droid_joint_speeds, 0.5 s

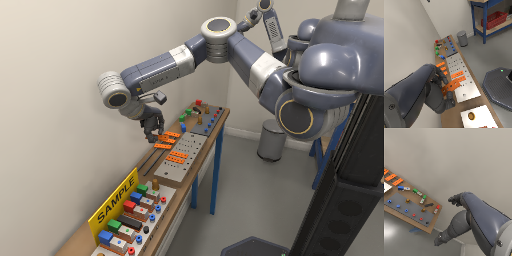R joints 78 70 -28 105 72 -116 3, 375 -434 324, 0 0 -100, 100 0 0, 96, tips 15 -12 123, 21 106 124, 4 106 125, -13 107 122, -28 104 102. L joints -32 104 110 81 -84 -104 -124, 469 132 169, -20 -2 -98, -12 99 0, 10, tips 17 -28 107, 18 -62 108, 7 -44 64, -10 -42 58, -22 -41 52. Torso joints 675. Base. Camera 156 661 581, 30 -80 -52, -93 -36 2

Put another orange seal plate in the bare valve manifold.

[0.00, 0.00, 0.00, 0.00, 0.00, 0.00, 0.01, 0.00, 0.000, 0.000, 0.000, 0.000, 0.000, 0.000, 0.000, 0.000, 0.000, 0.000, 0.000, 0.000, 0.000, 0.000, 0.000, -0.16, -0.34, 0.23, -0.12, 0.21, 0.24, -0.08, 1.00, 0.000, 0.000, 0.000, 0.000, 0.000, 0.000, 0.000, 0.000, 0.000, 0.000, 0.000, 0.000, 0.000, 0.000, 0.000, -0.001, 0.000, 0.000, 0.000]
